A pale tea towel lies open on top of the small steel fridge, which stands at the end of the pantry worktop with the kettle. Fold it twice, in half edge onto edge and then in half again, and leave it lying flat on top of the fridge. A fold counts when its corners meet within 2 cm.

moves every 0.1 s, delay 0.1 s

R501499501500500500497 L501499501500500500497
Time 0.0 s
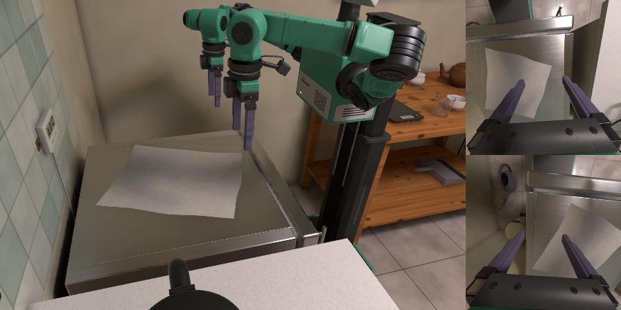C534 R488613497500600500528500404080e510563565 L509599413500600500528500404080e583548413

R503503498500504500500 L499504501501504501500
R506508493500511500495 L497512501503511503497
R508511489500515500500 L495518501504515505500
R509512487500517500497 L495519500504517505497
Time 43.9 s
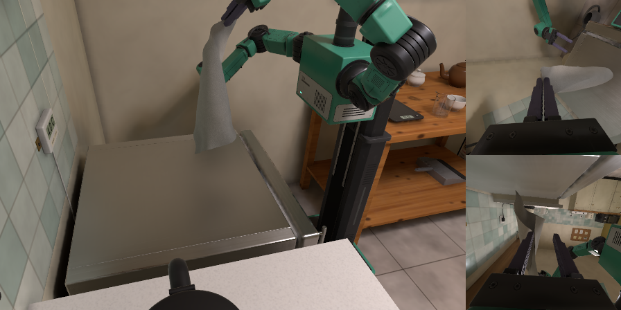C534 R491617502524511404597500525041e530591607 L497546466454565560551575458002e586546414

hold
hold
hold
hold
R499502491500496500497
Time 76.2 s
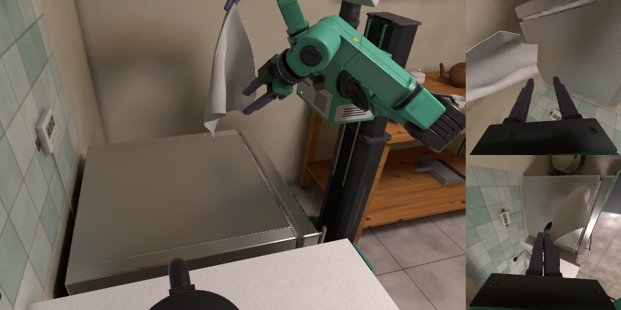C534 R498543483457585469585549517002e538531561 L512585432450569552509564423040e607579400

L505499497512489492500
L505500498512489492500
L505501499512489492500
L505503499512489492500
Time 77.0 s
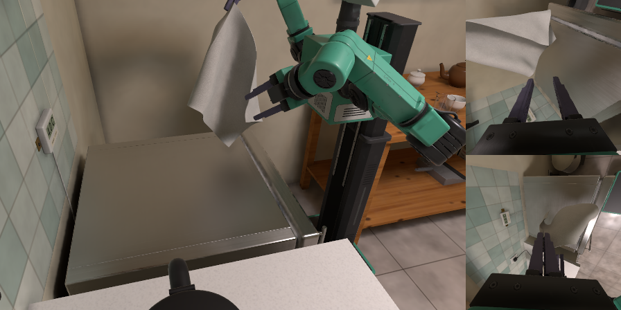C534 R498543483457585469585549517002e538530561 L515587430447560560547580462040e612588401

L504505500512490492500e508507502
L504505500513490492500e507510503
L504505500513491491500e504510502
L503506501513491491500e504510502
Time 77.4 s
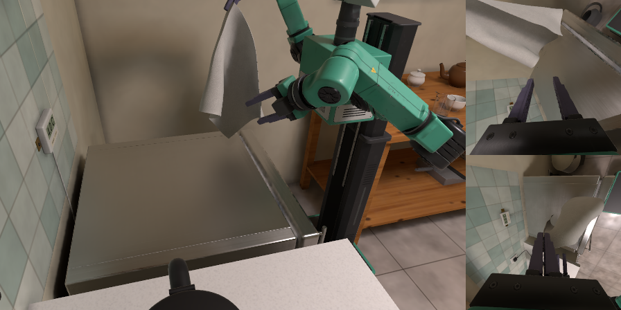C534 R498543483457585469585549517002e538530561 L517590429445555563561578486040e615592402

L503506501513491491500e507510503
L503505502513492492500e505507503
L503505502514492492500e505506503
L503505502514492491500
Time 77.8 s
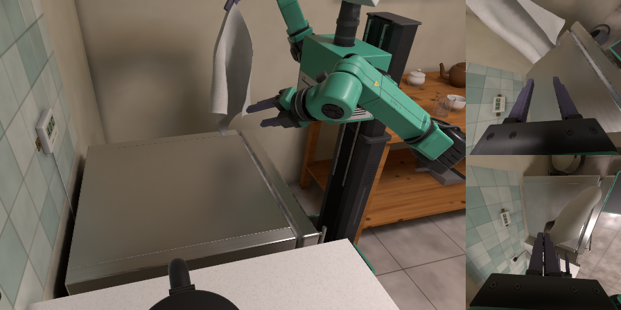C534 R498543483457585470585549517002e538531561 L517593429443549566572569510040e617596404

L502505502514492491500
L502505502514493491500
L503506503514494492500
L503506503515493492500
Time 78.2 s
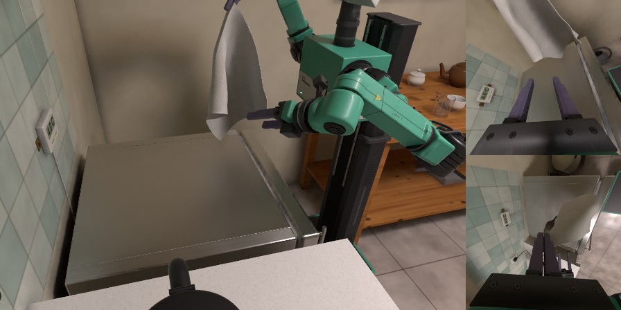C534 R498543483457585469585549517002e538531561 L518595429442542570578554532040e620599405

L502506503515493491500
L502506503515494491500
L502506504515495491500
L502507504515495491500
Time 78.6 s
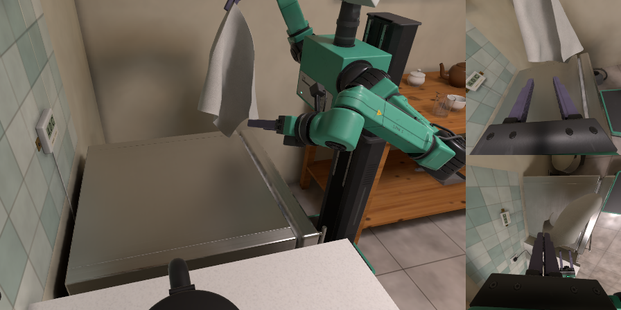C534 R498543483457585470585549517002e538531561 L519598430440533573579534551040e623602408

L501507504515495492500
L501506504515496492500
L502507504515497491500e503510505
L501506504514497492500
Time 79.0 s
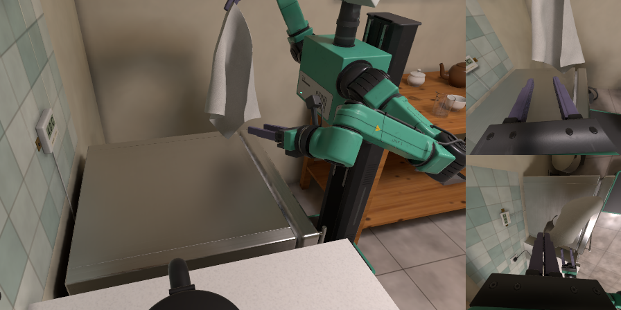C534 R498543483457585470585549517002e538531561 L519602431438523575578510561040e625606410

L501503504509498495500
L501501502
hold
hold
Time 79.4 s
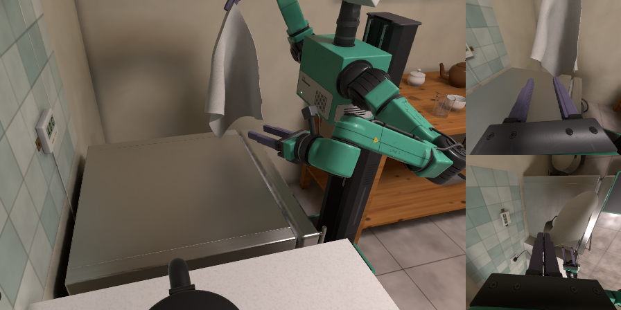C534 R498543483457585470585549517002e538531561 L519604432438519576577498564040e625607410

hold
hold
L501499502
L501499503
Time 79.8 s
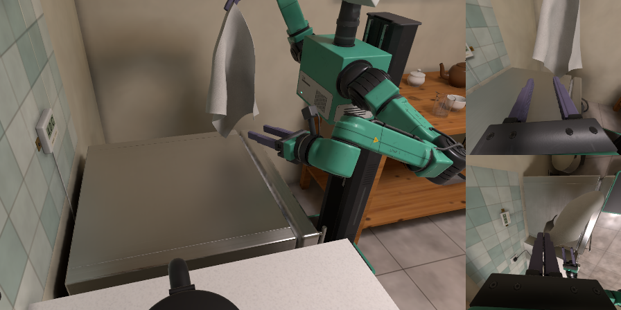C534 R498543483457585469585549517002e538531561 L519604432438519576577498564040e625607410

hold
hold
hold
hold
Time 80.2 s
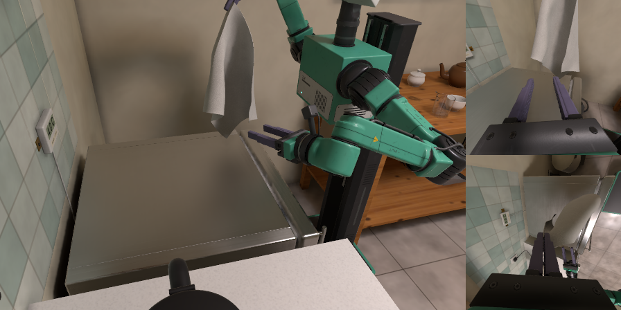C534 R498543483457585469585549517002e538531561 L519604432438519576577498564040e625607411

hold
hold
hold
hold
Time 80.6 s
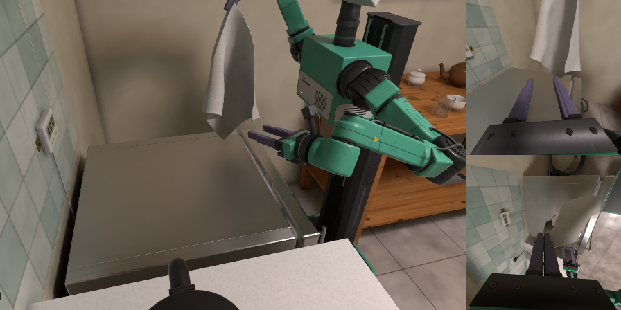C534 R498543483457585470585549517002e538531561 L519604432438519576577498564040e625607411

hold
hold
hold
hold
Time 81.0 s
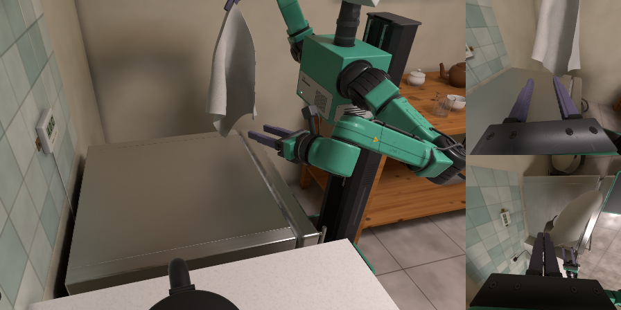C534 R498543483457585470585549517002e538531561 L519604432438519576577498564040e625607411

hold
hold
hold
hold
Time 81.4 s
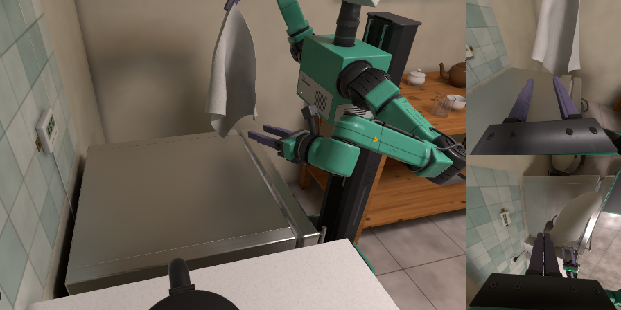C534 R498543483457585470585549517002e538531561 L519604432438519576577498564040e625607411

hold
hold
hold
hold
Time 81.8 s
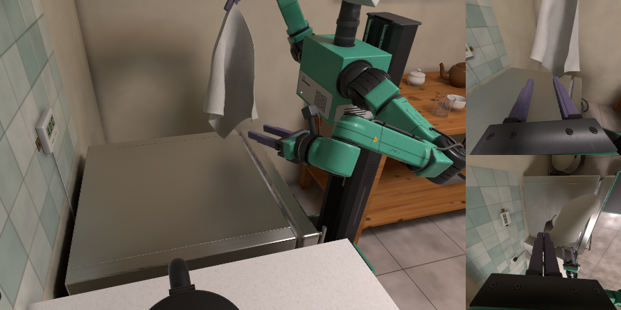C534 R498543483457585470585549517002e538531561 L519604432438519576577498564040e625607411

hold
hold
hold
hold
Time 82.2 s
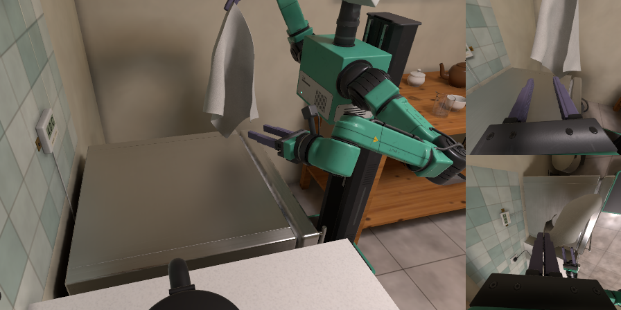C534 R498543483457585470585549517002e538531561 L519604432438519576577498564040e625607411

hold
hold
hold
hold
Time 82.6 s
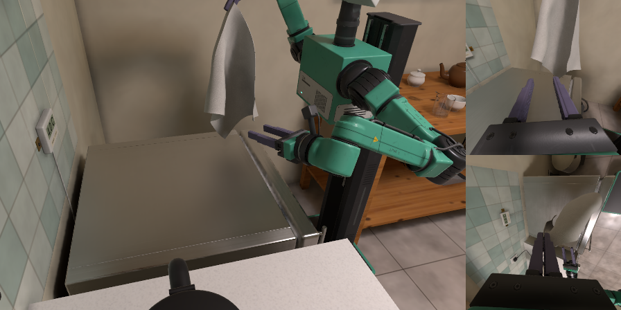C534 R498543483457585470585549517002e538531561 L519604432438519576577498564040e625607411

hold
hold
hold
hold
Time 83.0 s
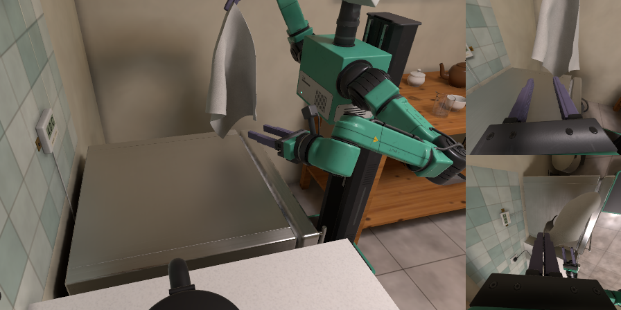C534 R498543483457585470585549517002e538531561 L519604432438519576577498564040e625607411

hold
hold
hold
hold
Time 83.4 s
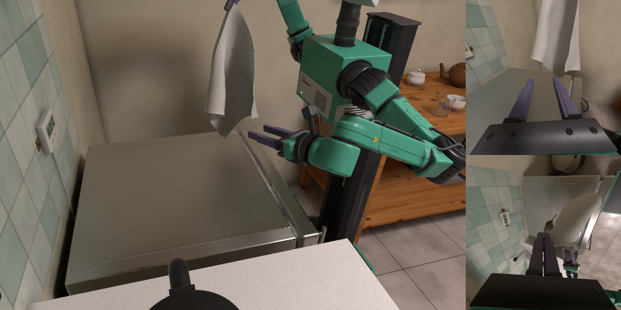C534 R498543483457585470585549517002e538531561 L519604432438519576577498564040e625607411

hold
hold
hold
hold
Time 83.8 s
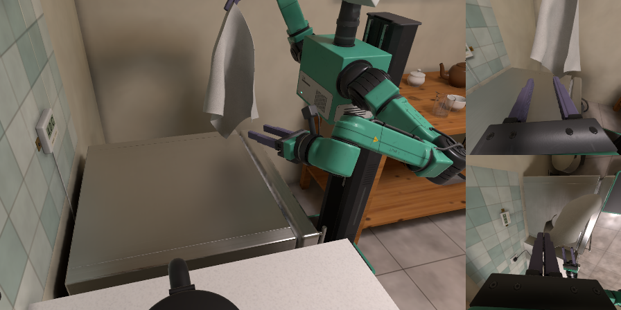C534 R498543483457585470585549517002e538531561 L519604432438519576577498564040e625607411

hold
hold
hold
hold
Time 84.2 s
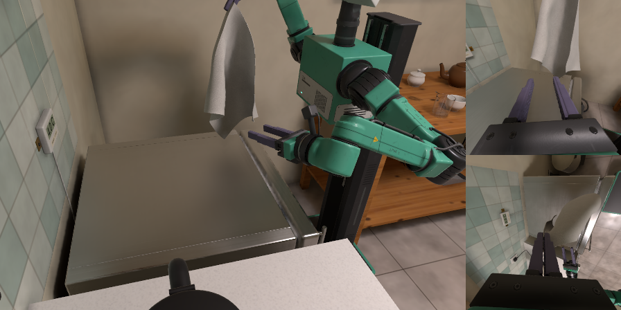C534 R498543483457585470585549517002e538531561 L519604432438519576577498564040e625607411

hold
hold
hold
hold
L501500510497506499500
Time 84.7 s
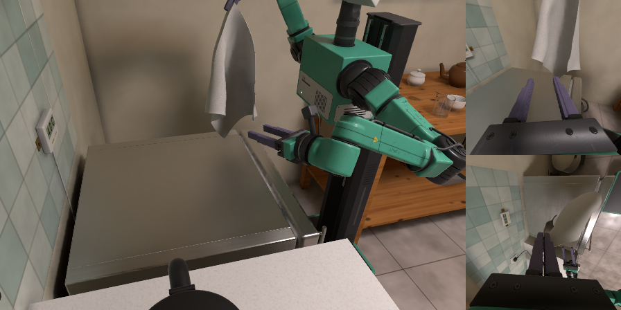C534 R498543483457585470585549517002e538531561 L519604432438519576577498564040e625607411

L501501518493511498500
L500501522493514498500
L501501523494516498500
L501501523494516498500
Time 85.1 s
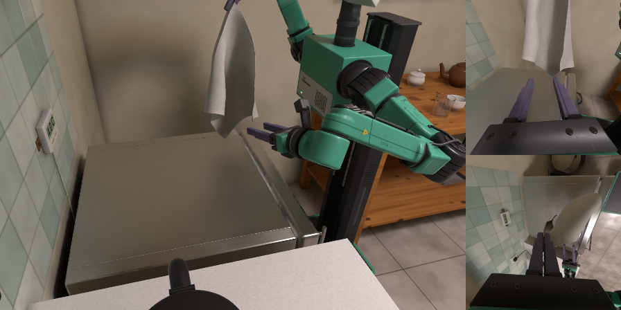C534 R498543483457585470585549517002e538531561 L519604440453527584587500549040e618599405

L501501523495516499500
L501502522497516499500
L501502520499515499500
L501501515499511500500e479475496
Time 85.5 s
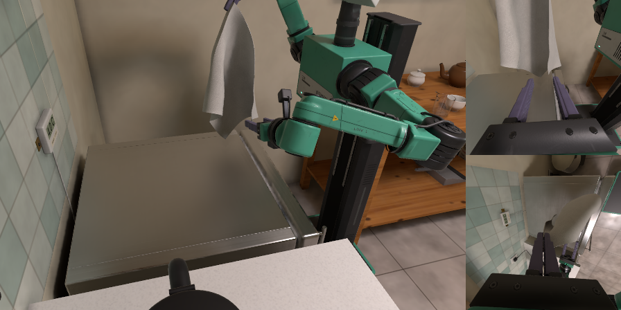C534 R498543483457585470585549517002e538531561 L519605449475533591597501526040e606584400

L501500511500507500500e485490498
L502500510501506500500e488497498
R502499501 L502500509500506500500e489501498
L502500509499505500500e489502498
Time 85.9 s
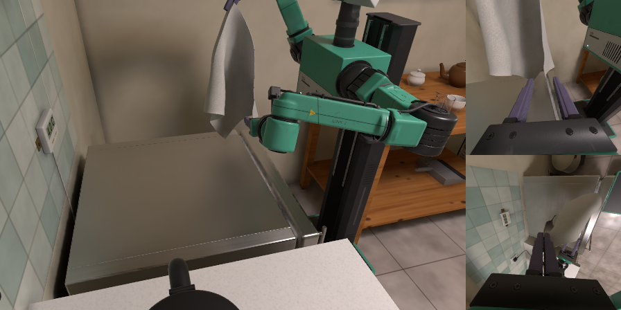C534 R498543483457585470585549517002e538531561 L519606454486533593599500514040e600581399

L501500507500504500500
L501501504
hold
hold
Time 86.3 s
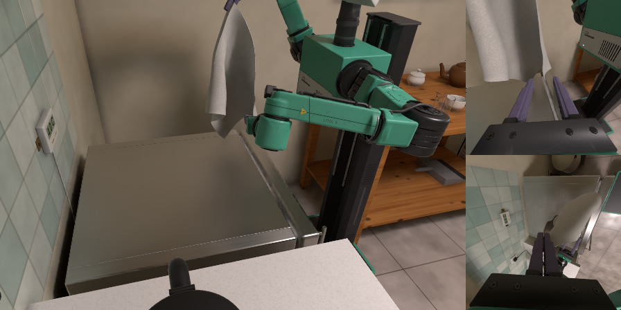C534 R498543483457585469585549517002e538531561 L519606456491533594600500509040e599581399

hold
hold
hold
hold
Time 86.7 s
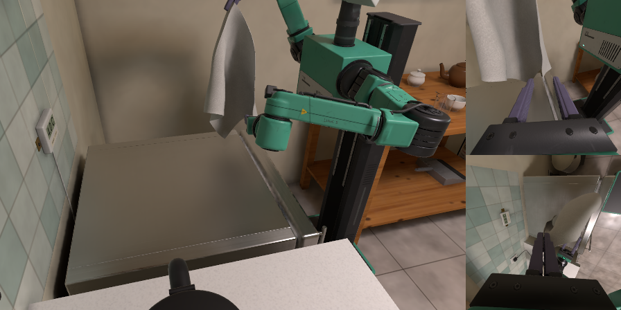C534 R498543483457585470585549517002e538531561 L519606456491533594600500510040e599581399

hold
hold
hold
hold
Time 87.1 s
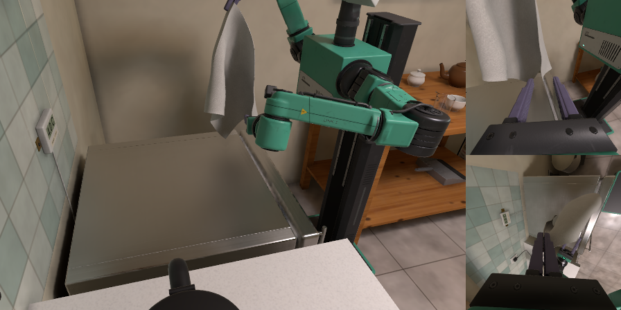C534 R498543483457585470585549517002e538531561 L519606456491533594600500510040e599581399

hold
hold
hold
hold
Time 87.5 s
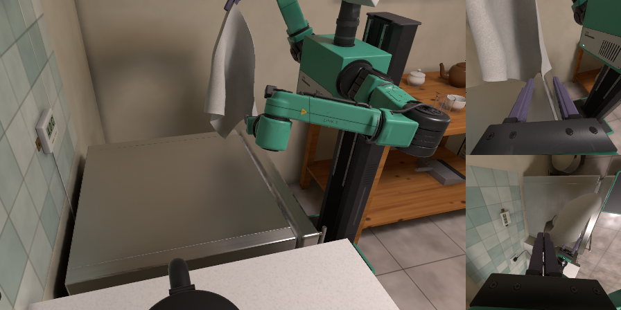C534 R498543483457585470585549517002e538531561 L519606456491533594600500510040e599581399

hold
hold
L500502509500500500497
L500504516
